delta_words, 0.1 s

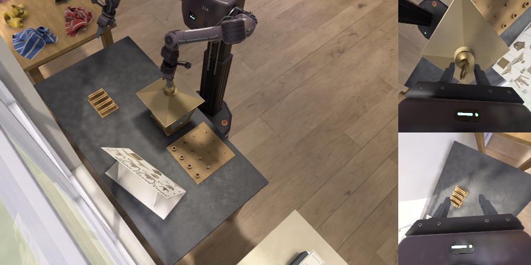R -445 1330 1317, -43 88 -18, 24 31 92, 69. L -58 1354 1026, 0 100 0, -22 0 -98, 46. Base. Camera 1725, 6 88 48, 100 -7 0

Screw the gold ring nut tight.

R left 1 down 1 tipaway 0 L left 1 down 1 ccw 27 open 14 B500500500
